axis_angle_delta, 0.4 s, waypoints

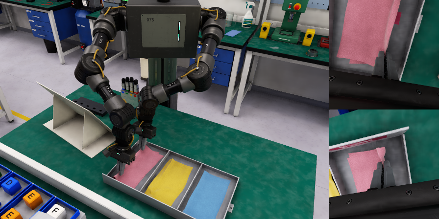R 621 -194 39, 23 -13 -97, -49 -87 0, 2. L 468 -106 40, 23 -13 -96, -49 -87 0, 3. Base. Camera 1361 -21 924, -81 2 -59, 2 100 1

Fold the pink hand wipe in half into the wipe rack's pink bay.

right position: -0.2 -0.5 -1.0; rotation: -0.01 -0.97 -0.23 0.1; gripper: 0.2
left position: -0.3 -0.5 -1.0; gripper: 0.5
base: 0.0 0.0 0.0
